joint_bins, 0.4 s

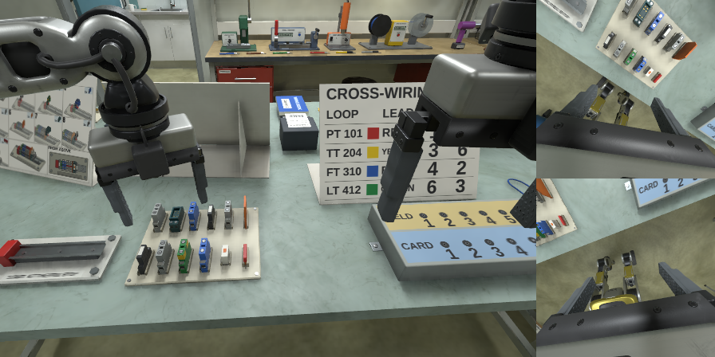R joints 100 42 -61 121 -63 115 -92, 305 -153 307, 0 0 -100, 0 -100 0, 110. L joints 107 46 -94 111 -76 93 -85, 398 168 210, 0 0 -100, 49 -87 0, 94. Torso joints 430. Base. Camera 127 5 467, 80 5 -60, 6 -100 0

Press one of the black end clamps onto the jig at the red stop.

128 128 128 128 128 128 128 255 127 139 115 126 121 119 174 202 127 128 128 128
